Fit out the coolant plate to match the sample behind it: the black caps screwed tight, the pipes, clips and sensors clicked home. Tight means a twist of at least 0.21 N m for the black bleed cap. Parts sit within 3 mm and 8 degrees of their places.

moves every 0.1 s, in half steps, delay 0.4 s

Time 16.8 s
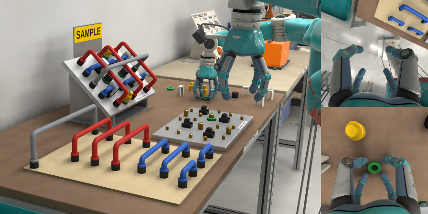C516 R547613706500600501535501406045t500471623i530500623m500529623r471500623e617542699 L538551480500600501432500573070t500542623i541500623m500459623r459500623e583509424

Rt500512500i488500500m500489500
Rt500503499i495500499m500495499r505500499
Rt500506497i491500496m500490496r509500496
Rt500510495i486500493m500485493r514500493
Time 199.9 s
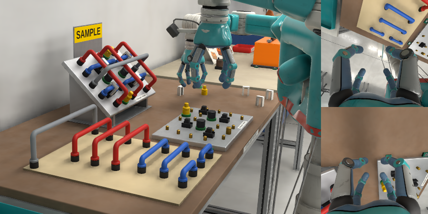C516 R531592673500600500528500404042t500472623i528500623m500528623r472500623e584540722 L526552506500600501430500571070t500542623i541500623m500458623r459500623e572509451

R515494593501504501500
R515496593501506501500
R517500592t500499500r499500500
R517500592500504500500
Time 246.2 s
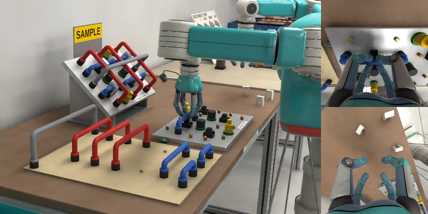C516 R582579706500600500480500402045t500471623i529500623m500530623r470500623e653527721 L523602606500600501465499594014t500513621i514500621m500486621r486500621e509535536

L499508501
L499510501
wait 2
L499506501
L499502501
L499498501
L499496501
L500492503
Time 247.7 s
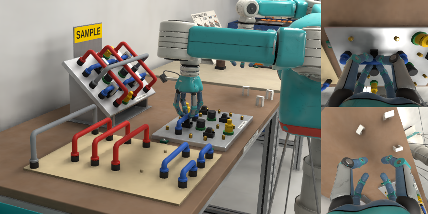C516 R582579706500600500480500402045t500471623i529500623m500530623r470500623e653527721 L523602606500600500465500594014t500513621i514500621m500486621r486500621e509535536

hold
hold
Lt500486492i479500487m499522487r522500486
Lt500498499i496500498m500504498r504500498
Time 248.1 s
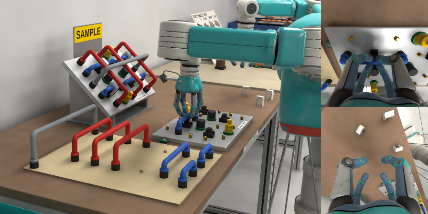C516 R582579706500600500480500402045t500471623i529500623m500530623r470500623e653527721 L523602606500600500465500594014t500513621i514500621m500486621r486500621e509535536

Lt500501500i501500500m500499500r499500500
Lt500502500i502500500m500498500r498500500
Lt500503500i503500500m500497500r497500500
Lt500506500i507500500m500494500r494500500
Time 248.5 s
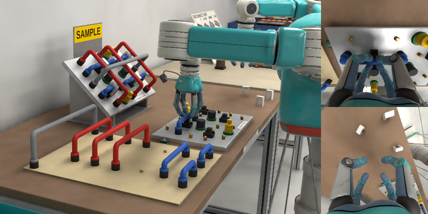C516 R582579706500600500480500402045t500471623i529500623m500530623r470500623e653527721 L523602606500600500465500594015t500514621i514500621m500485622r485500622e509535536

Lt500510501i510500501m500490501r490500501
Lt500510501i511500501m500490501r490500501
Lt500505501i506500501m500494501r494500501
L503498500m500498500r498500500
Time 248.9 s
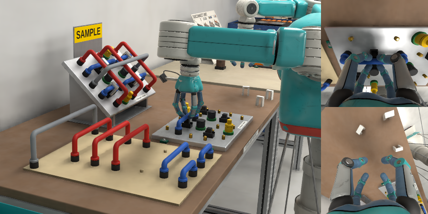C516 R582579706500600500480500402045t500471623i529500623m500530623r470500623e653527721 L523602606500600500465500594021t500517622i517500622m500482622r482500622e509535536

hold
hold
L500496500
hold
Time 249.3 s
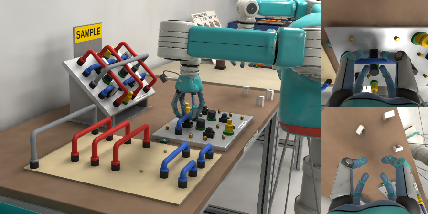C516 R582579706500600500480500402045t500471623i529500623m500530623r470500623e653527721 L523602606500600500465500594040t500527623i527500623m500473623r473500623e509535536

hold
L503474500
L501452499
L501444486
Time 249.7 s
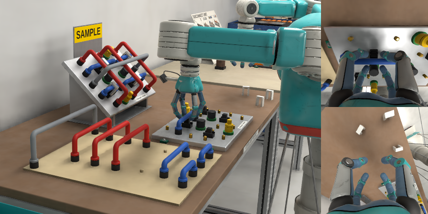C516 R582579706500600500480500402045t500471623i529500623m500530623r470500623e653527721 L523602606500600500465500594039t500526623i527500623m500473623r473500623e509535536

L499448469
L495466446
L493484429t500501500
L488492417
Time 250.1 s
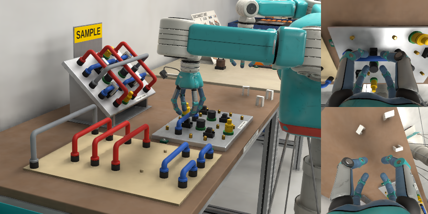C516 R582579706500600500480500402045t500471623i529500623m500530623r470500623e653527721 L523598606500600500465500594039t500526623i527500623m500473623r473500623e509532536

L486494411
L485496404499500501500
L484496400m500499500r499500500
L484498400
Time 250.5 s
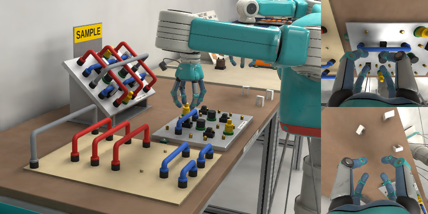C516 R582579706500600500480500402045t500471623i529500623m500530623r470500623e653527721 L522591596500600500465500594039t500526623i527500623m500473623r473500623e508528525

L485500401
L483498403e537484406
L483494405
L486494408
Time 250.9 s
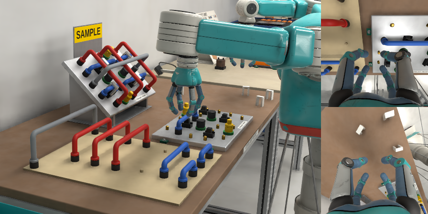C516 R582579706500600500480500402045t500471623i529500623m500530623r470500623e653527721 L517590573499600500465500594041t500527623i527500623m500473623r473500623e510526499

L488498411
L490504416
L490512426
L495528449
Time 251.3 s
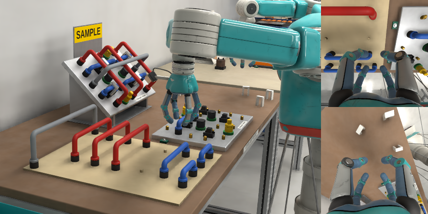C516 R582579706500600500480500402045t500471623i529500623m500530623r470500623e653527721 L514591555500600500465500594041t500527623i527500623m500472623r472500623e516524483

L499542472
L499544490
L500536497
L501524499
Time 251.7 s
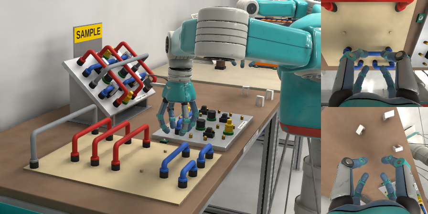C516 R582579706500600500480500402045t500471623i529500623m500530623r470500623e653527721 L511593536499600500465500593041t500527623i527500623m500472623r472500623e528522467

L500512500
L500504500
L500500500
hold
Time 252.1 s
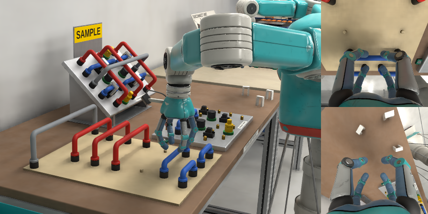C516 R582579706500600500480500402045t500471623i529500623m500530623r470500623e653527721 L511602533500600500465500594041t500527623i527500623m500472623r472500623e527526467

hold
L501500499
L500502497t500497500i496500500m500504500r504500500
Lt500489500i488500500m500511500r511500500
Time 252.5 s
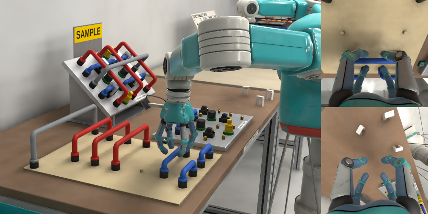C516 R582579706500600500480500402045t500471623i529500623m500530623r470500623e653527721 L510604534500600500465500594041t500527623i527500623m500472623r472500623e527526467

Lm500511500r511500500
Lt500489500i489500500m500512500r512500500
Lt500494498i490500496m500510496r510500496
Lt500485491i477500486m500523486r523500486
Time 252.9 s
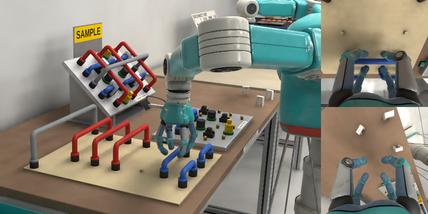C516 R582579706500600500480500402045t500471623i529500623m500530623r470500623e653527721 L510604533500600500465500594038t500526623i526500623m500474623r474500623e527527467

Lt500477484i467500474m500533474r533500474
Lr531500476
Lt500478484i468500474m500532475r532500475
Lt500478484i468500474
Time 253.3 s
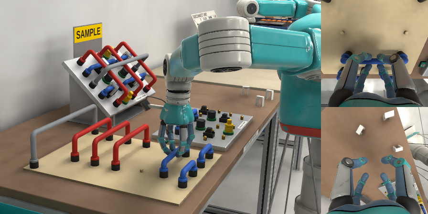C516 R582579706500600500480500402045t500471623i529500623m500530623r470500623e653527721 L510604533500600500465500594020t500516623i516500624m500483624r483500624e527527467

Lm500532475
L501492499r532500475
L500478500
L500460500
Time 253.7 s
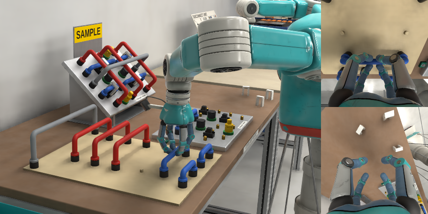C516 R582579706500600500480500402045t500471623i529500623m500530623r470500623e653527721 L510604533500600500465500594015t500514621i514500621m500485621r485500621e527527467

L500446500e510472496
L501438501
L506436513
L514442528
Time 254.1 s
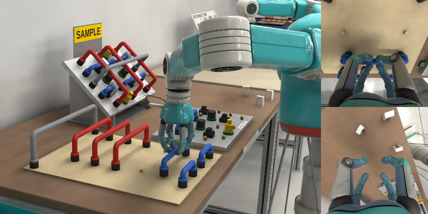C516 R582579706500600500480500402045t500471623i529500623m500530623r470500623e653527721 L510603533500600500465500594015t500513621i514500621m500485621r485500621e527526467

L524460548
L531478566
L536492577
L540496582
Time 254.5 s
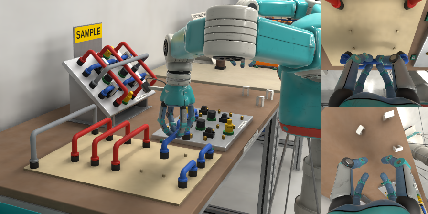C516 R582579706500600500480500402045t500471623i529500623m500530623r470500623e653527721 L510591534499600500465500594014t500513621i514500621m500485621r486500621e529521466

L543500585e451504583
L544500586
L544500586
L544498586
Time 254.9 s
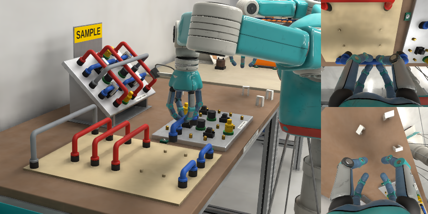C516 R582579706500600500480500402045t500471623i529500623m500530623r470500623e653527721 L518586549500600500465500594014t500513621i514500621m500485621r486500621e519522480

L546498588
L547496589503502500500
L546496588
L544496586
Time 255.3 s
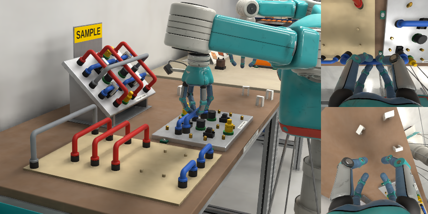C516 R582579706500600500480500402045t500471623i529500623m500530623r470500623e653527721 L527587568500600499465500594014t500513621i514500621m500485621r486500621e510523501

L543496585500500500500
L540496582e514496597
L539498578
L536498575
